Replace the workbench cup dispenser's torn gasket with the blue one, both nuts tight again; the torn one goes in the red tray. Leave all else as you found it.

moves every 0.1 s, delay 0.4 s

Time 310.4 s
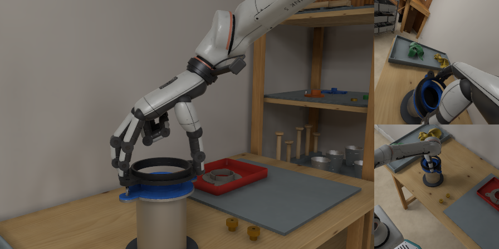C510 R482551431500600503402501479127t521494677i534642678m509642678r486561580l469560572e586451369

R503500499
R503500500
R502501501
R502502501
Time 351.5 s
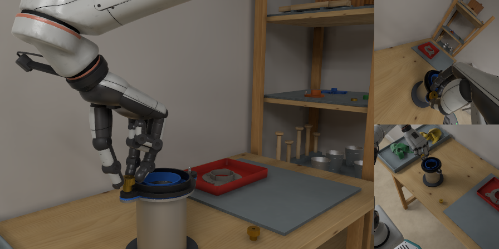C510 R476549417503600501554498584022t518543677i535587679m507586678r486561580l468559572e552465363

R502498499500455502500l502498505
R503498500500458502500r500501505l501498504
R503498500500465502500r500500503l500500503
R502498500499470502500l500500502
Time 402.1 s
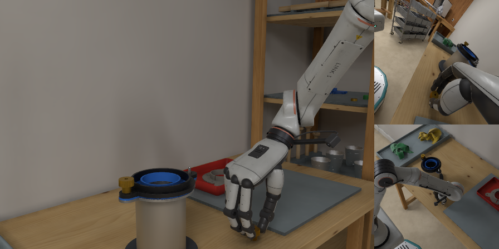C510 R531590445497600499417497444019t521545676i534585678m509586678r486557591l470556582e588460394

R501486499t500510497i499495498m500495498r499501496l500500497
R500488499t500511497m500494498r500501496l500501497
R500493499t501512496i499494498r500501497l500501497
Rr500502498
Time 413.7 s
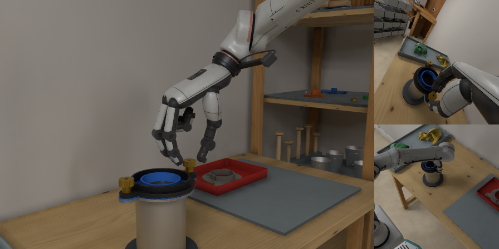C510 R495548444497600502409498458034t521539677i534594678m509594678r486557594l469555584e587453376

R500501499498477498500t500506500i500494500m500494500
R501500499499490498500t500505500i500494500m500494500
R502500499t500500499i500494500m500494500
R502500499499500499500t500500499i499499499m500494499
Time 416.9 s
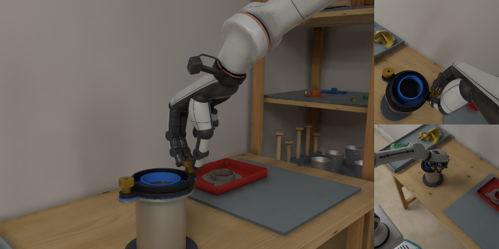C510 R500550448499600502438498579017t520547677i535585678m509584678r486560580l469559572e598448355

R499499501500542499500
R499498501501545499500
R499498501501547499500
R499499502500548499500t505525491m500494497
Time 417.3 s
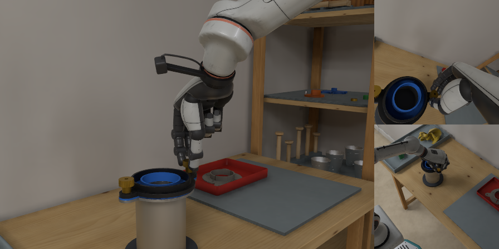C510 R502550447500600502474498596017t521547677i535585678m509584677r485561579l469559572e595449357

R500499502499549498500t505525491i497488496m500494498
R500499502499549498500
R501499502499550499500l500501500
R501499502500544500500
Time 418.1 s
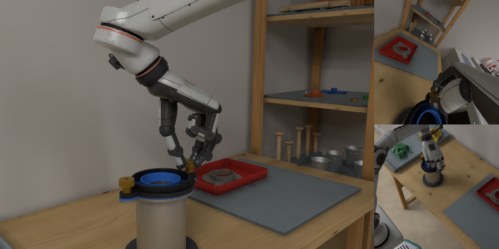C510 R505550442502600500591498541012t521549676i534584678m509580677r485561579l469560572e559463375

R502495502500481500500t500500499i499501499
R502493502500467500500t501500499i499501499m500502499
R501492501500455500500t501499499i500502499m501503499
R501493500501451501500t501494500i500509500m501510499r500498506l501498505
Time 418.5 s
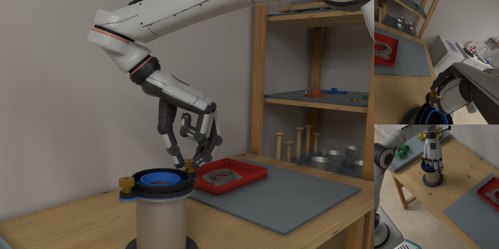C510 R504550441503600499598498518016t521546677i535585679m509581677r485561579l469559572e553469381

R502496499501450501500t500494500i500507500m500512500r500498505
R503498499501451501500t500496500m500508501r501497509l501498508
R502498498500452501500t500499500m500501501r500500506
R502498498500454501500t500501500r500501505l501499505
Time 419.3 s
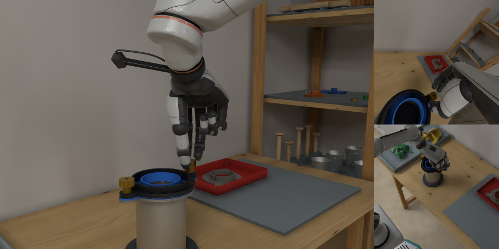C510 R503548447503600501512498599036t521538676i534594678m509595678r486559589l469556581e582451363

R502498501500475502500r500499502
R502498501500479502500
R502499501500482501500
R502499501500483501500
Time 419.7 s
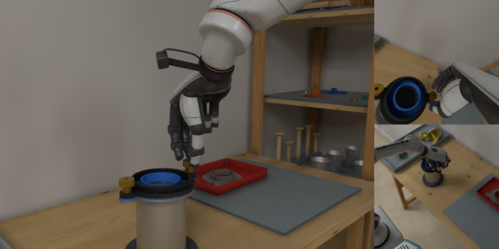C510 R500548448502600502455499590035t521539677i534594678m509594678r486558592l469555584e596449357

R502499500499483501500
R502499500499483501500
R501499500499483501500
R501499500499482501500
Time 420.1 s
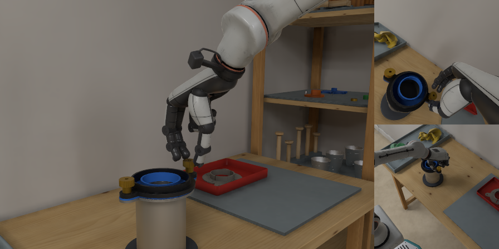C510 R499548448500600503430498571034t521539677i534594678m509594678r486557594l469555585e599448355

R501500500499480501500
R501500500499479501500
R500499500499476501500
R500499500499473501500
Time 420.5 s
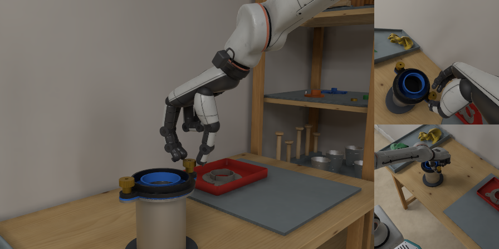C510 R498548447499600503414498551034t521539677i534594678m509594678r486557594l469555585e598448356

R500499500499469501500
R501500500498465500500
R501501501498460500500
R500503501498455500500
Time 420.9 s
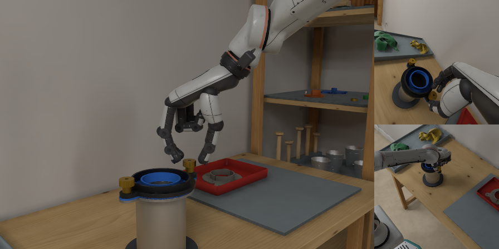C510 R497548446498600503402498519034t521539677i534594678m509594678r486557594l469555585e595449361

R500504500498452500500
R500505500498451499500
R500504500498452498500t500503500i500498500m500497500
R500503499498461498500t500505500i500496500m500495500
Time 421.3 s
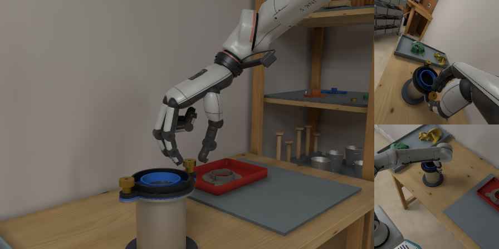C510 R496548444497600502407498464034t521539677i534594678m509594678r486557594l469555585e588452374

R500502499498472498500i500496500m500495500
R500501499498485498500t500504500i500496500m500495500
R500501500498495498500t500504500i500496500m500495500
R501500499t500499500i500496500m500495500
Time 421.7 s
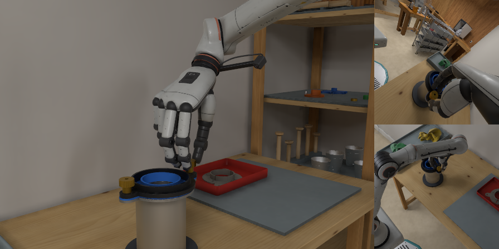C510 R496550441496600500453499412031t521540677i534593678m509592678r486557594l469555585e575462392

Ri500496500m499500500
Ri500495500m500501500
Rt500502500i499500500m500499500
R501499500500503500500t501510498i499497499m500494498r500500498l501500498
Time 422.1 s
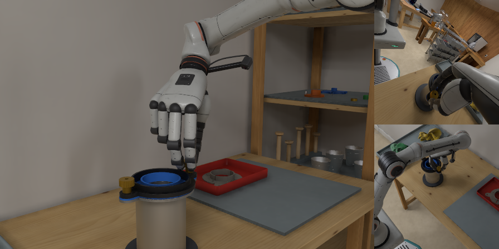C510 R496550440497600498471497404022t522544677i534588678m509586678r486557594l469555585e568468397

R501499500500513500500t501513497i499496498m500493497r500500496l501501496
R502498499500525500500t501514496i499494498m500493497r500500496
R502498499500537501500t501516496i499493498m499492497r500500496l501501496
R502497499501546501500t502519494i498491497m499491496r500500496l501501497
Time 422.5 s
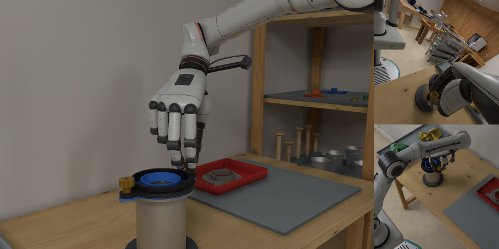C510 R496550440498600498471497404022t521543677i534586678m509586678r486557594l469555585e568469397

R502497499501550501500t503521494i498490497m499490496r500501496l501501497
R502498498501550502500t503523492i498489496m500489495r500501496l500501497
R502497498502546502500r500501496l500501497
R501497499502542501500r500501496l500501497
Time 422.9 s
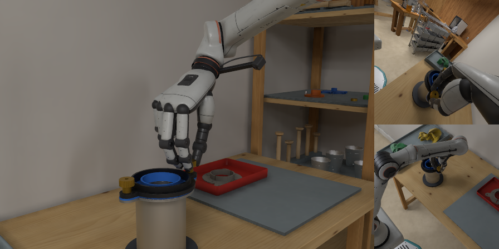C510 R495551442499600498434498425018t521545676i534585678m509584678r486557588l470557580e575463392

R501497499502537501500m499488495r500501497l500501497
R501497499502532501500
R501497498502528501500r499502498l500501498
R501497499502524500500
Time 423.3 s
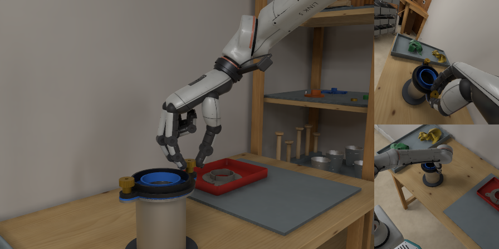C510 R496551445498600499401498486018t520546676i534585678m509585678r486558583l470558575e587452374

R501497499502522500500
R500497499502520500500
R500497499501518500500
R500497499501517500500
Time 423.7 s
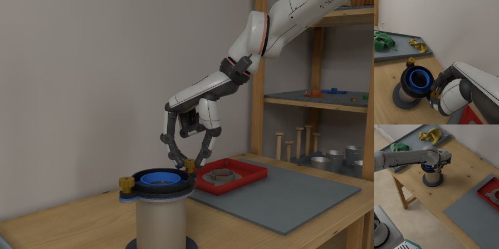C510 R497551447498600501405498532017t520546676i534585677m509584678r486560580l469560573e594449362

R500497499501516500500
R500497499501516500500
R500498500501517500500
R500498500501517499500
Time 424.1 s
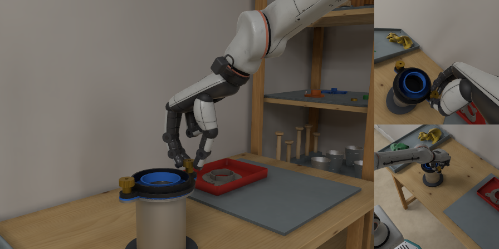C510 R498551447499600501419498558017t521546676i534585677m509584678r486560580l469560572e598449357

R500498500500519499500
R500498500500522499500
R500498500501526499500t505523493r500501499
R500498500501534499500
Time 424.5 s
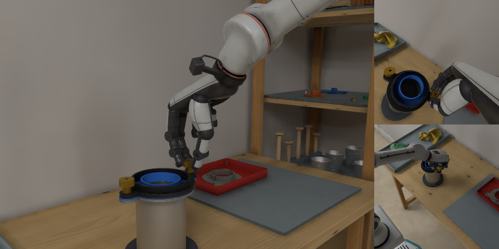C510 R499551448499600502436497577017t520546676i534585677m509584678r486560580l469560572e598448355

R500498500501539499500
R499498500500543499500
R499498501500546499500
R499498501500548499500t502522493i498490497m500490496
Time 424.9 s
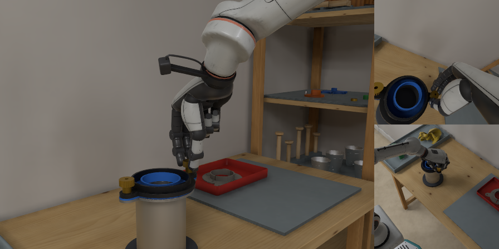C510 R501551448500600502467498594017t521546676i534585677m509584678r486561579l469560572e596449357

R500499501500549498500
R500499501499549498500t501522493m500490496
R500499501499550499500
R501500501499548499500
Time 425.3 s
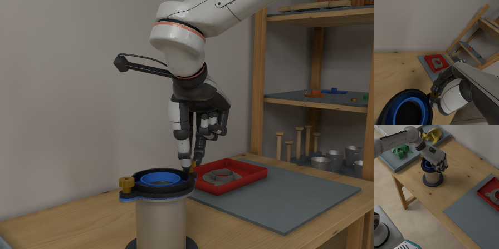C510 R504550446501600502532498595012t522548676i533582677m508581677r486561579l469560572e582451363

R501500501499539499500
R501500501499528500500t502516496i499493498m499492497
R502499501499514500500t501504499i500498499m500497499
R502498501499501500500t501500500i499500500m500500499
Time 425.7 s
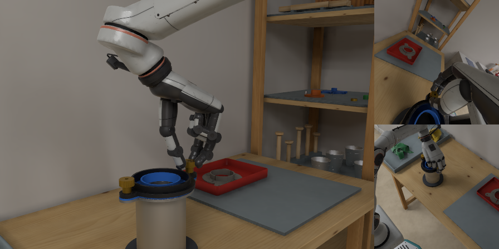C510 R505550443502600501587498549015t521547676i534583677m509583678r486561579l469560572e561461373

R502496500499487500500t500500499i499501499m501500499
R502494500500474500500t500500499i499501499m500501499
R502493499500461500500t500499500i500502500m500501500
R501493499500453500500t500496500i500507501m500508500r500499502l500499502
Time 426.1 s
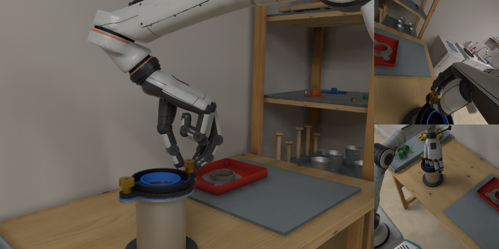C510 R504550441503600499598497517019t521545677i534585678m509585679r486561579l469560572e553469381

R502495499500450501500t500494500i500507501m500510500r501495505l501496504
R502497498501450501500t500496500i500505500m500506500r500497509l500498506
R502498498501452501500t500499500r500499505l500499504
R502498498501452501500t500501500r500500503l501499507
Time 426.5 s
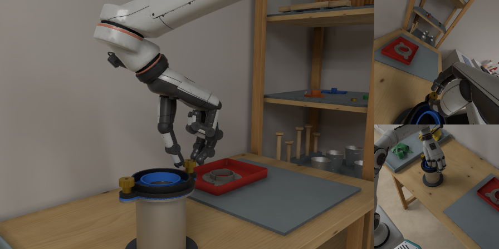C510 R505548444504600500581497558024t521542677i533587677m509587678r486561579l469560572e559463375

R502498499500455502500r500500503
R502498499500458502500l501499504
R503498499500461502500r500500503l500500502
R503498500500467502500r500500503
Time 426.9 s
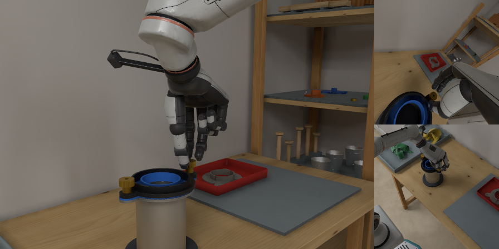C510 R503548447503600502521498598035t521538677i533593678m509595678r486558587l469557578e579452364

R502498501501473502500r500500503l500500501
R502498501501477501500r500500503
R502499500500481501500
R502499501499482501500
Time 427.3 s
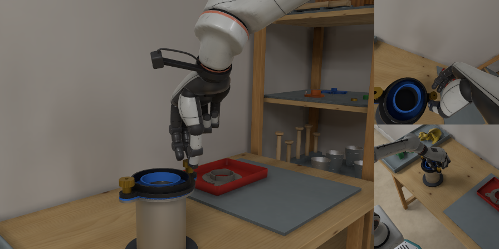C510 R500548447501600502460499592034t521538677i533594678m509595678r486557591l470555584e595449357

R502499501500483501500
R502498502500483501500
R502499501499483501500
R501499500499483501500
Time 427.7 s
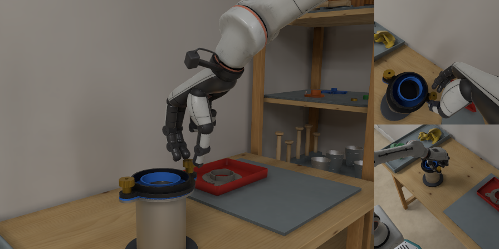C510 R499548447500600503432498574034t521538677i533594678m509595678r486557594l470555585e599448355

R501500500499482501500
R501500500499479501500
R501500501499477501500
R500499500499475501500
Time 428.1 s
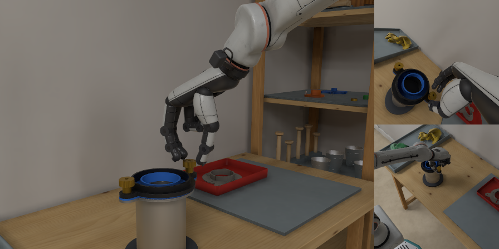C510 R498548447499600503416498554034t521538677i533594678m509595678r486557594l470555585e599448356

R500499500499471501500
R500500501499467500500
R501500501498462500500
R501501500498457500500
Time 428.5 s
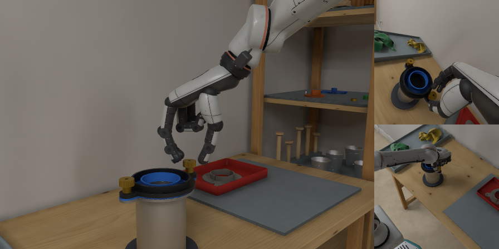C510 R497548447498600503403498524034t521538677i533594678m509594678r486557594l470555585e596449360

R501503501498453500500
R500505500498452499500
R500506500498451499500m500499500
R500505500498456499500t500505500i500496500m500495500
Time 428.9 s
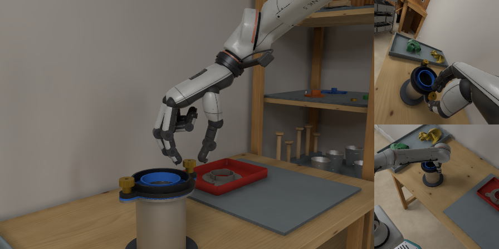C510 R495548444497600502404498472034t521538677i533594678m509594678r486557594l470555585e589451372

R500502500498465498500m500495500
R500500499498478498500t500505500i500496500m500495500
R500501499t500504500i500496500m500495500
Rt500499500i500496500m500495500
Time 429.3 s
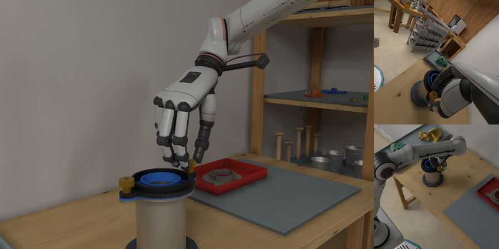C510 R496550441496600500446498416034t521539677i533593678m509594678r486557594l470555585e576461390

Rt500499500i500496500m500494500
R501499499500500499500t500501500i500501500m500499500
Rt501512497i499497499m500497498r500500498l501500498
Rt502521494i499492497m499493496r500500496l501501496
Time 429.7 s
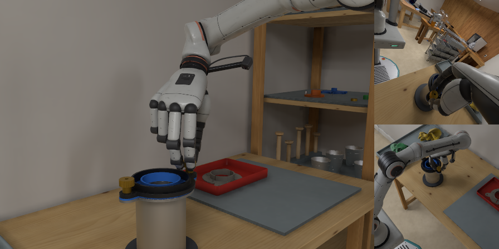C510 R496550440497600498471497404022t521544677i534588678m509587678r486557594l470555585e569468397

R501499499500507500500t502526491i498488496m499489494r500500496
R501498499500518500500t502524492r500500496l501501496
R502498499500531500500r500500496l501501497
R502498498500543501500r499500496l500501497
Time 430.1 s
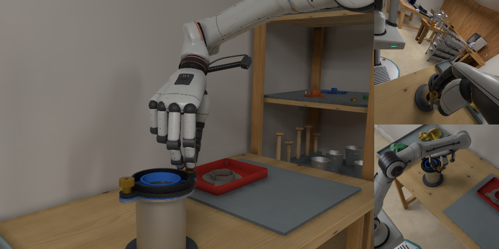C510 R496550440498600498471498404020t521545676i533586678m509585678r486557593l470555583e568469397

R502497498501548502500m500489496r499501496l500501497
R502497498501550502500m500490496r500501496l500501497
R502498498501549501500
R502498498501546501500r500501496l500501497
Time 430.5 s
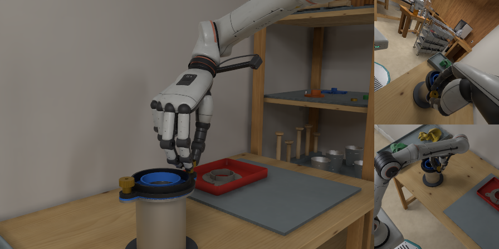C510 R495551442499600498441498419017t521546676i533586677m508584677r486557587l470557578e573464394

R501498498502541502500
R501498498502535501500
R501498498502530500500t504524493r499502499
R501498499502526500500
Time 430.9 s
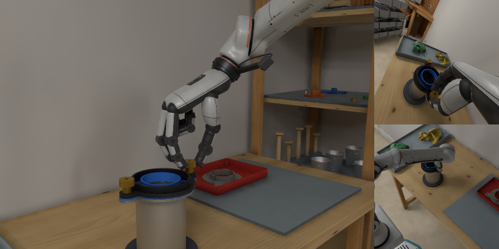C510 R496551445499600499402499479018t520546676i533585677m509584677r486558583l470558575e586453377

R501498499502523501500
R501498499502521501500r500502499l500500499
R500498499501519500500
R500498499501517500500
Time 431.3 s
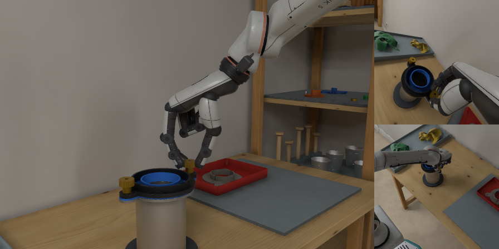C510 R497551447499600500404499529017t521546676i533586677m509584677r486559580l469559573e594449363

R500499499501516500500
R500499499501516500500
R500499499501517499500
R500499499501518499500
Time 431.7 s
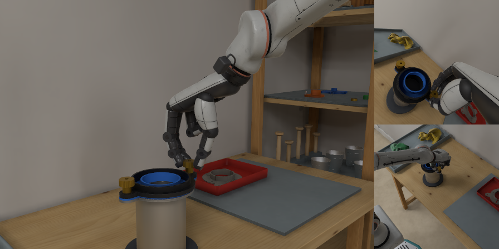C510 R498551448499600501418498557017t521546676i533586678m509584677r486561579l469559572e597449357

R500499499501519500500
R500499499500521500500
R500499500500524499500
R500499500501531499500
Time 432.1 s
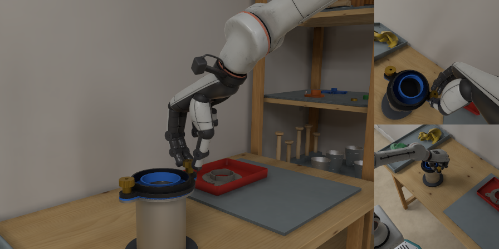C510 R500550448499600502434498575017t521547676i533586678m509584677r486561579l469559572e598448355

R500498500501538499500
R500498500501542499500
R500499501500545499500
R500499501500547499500
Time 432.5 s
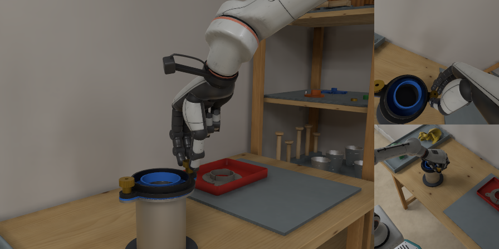C510 R501550448500600502463498593017t521547676i533586678m509584677r486561579l469559572e596449356

R500499502500548499500t502523492i498489497m500491497
R500499502500549499500
R500499502499550499500t504523492
R501499502499550499500m499491496
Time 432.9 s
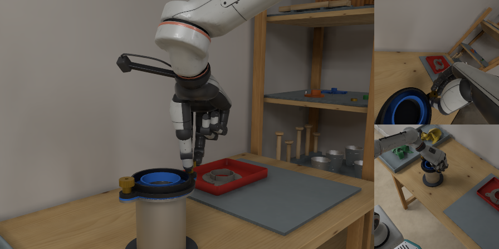C510 R504550446501600502527498596012t521549676i533584677m509581676r486562579l469559572e584451362

R501500502499543499500
R501500502499532499500t504519494i498491497m500493497
R502499501499518500500t501508498i499496499m500497499
R502498501499505500500t500501500i500499500m501500500
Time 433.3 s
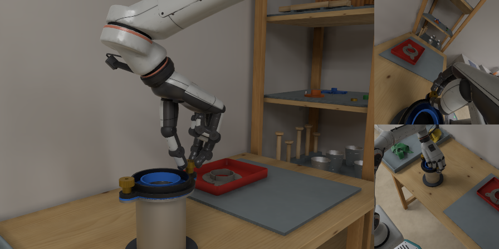C510 R505550443502600501584498554014t520548676i533585678m509581677r486562579l469559572e563460372

R502496501499491500500t500500499i500500499m501501500
R501494502500478500500t500500499i499501499m501501499
R502493502501464500500t500499499i499501499m500502499
R502492501501454501500t501497500i500504500m500505499r500499501l500499501
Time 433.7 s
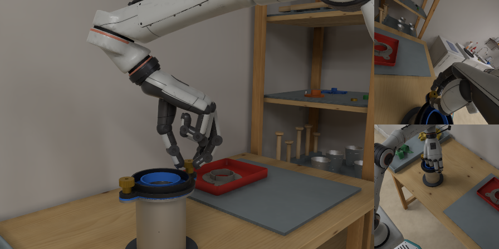C510 R504550441503600499599497517017t520546677i534586678m508582678r486562579l469559572e553469381

R502495499500451501500t502494500i500507500m500509499r500497505l501498505
R502497498500450501500t502494500m500508500r500495506l502496506
R502499499501451501500t501498501m500504501r500498508l501498507
R503498499501452501500r500499505
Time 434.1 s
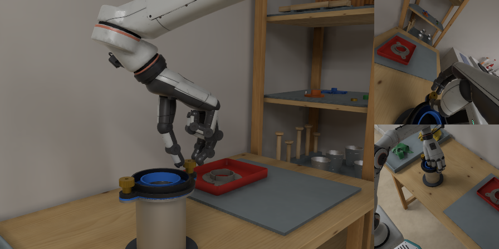C510 R505549443504600500584497554023t519543676i533588677m509586677r486562579l469559572e558464376

R503498499501454501500t500501500r500500503l500500503
R503498499500458502500r500500503l500500502
R503499499500460502500r500500503l500500503
R502499500500466502500r500500503
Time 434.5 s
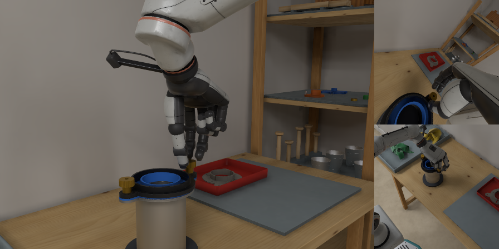C510 R503548447503600501526498597035t521538677i533594677m509594678r486557588l470555580e578453365

R502498500500472502500r500500503l501500502
R502498501500476502500
R502498501500480502500
R502499501500482501500
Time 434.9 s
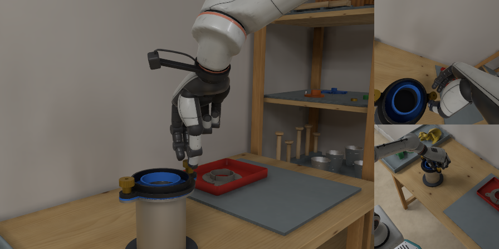C510 R501548448502600502464499593035t521539676i533594678m509594678r486557592l469555583e594449357

R502498501500483501500
R502498501500483501500
R501499500500483501500
R501500500499483501500
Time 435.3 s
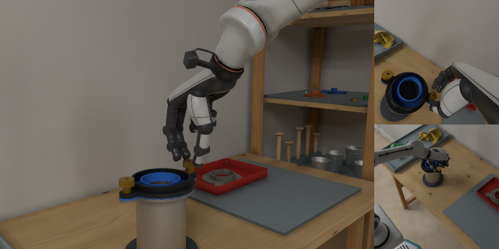C510 R499548448500600503434498575035t521539676i533594678m509594678r486557594l470555584e599448355

R501500500499482501500
R501500500499480501500
R501499500499478501500
R501499500499476501500
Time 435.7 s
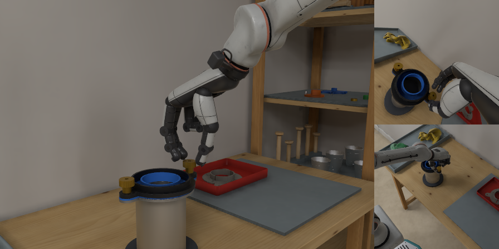C510 R498548447499600503417498555035t521539676i533594678m509594678r486557594l470555584e599448356

R501499500499473500500
R501499500498468500500
R500499500498463500500
R500501501498459500500
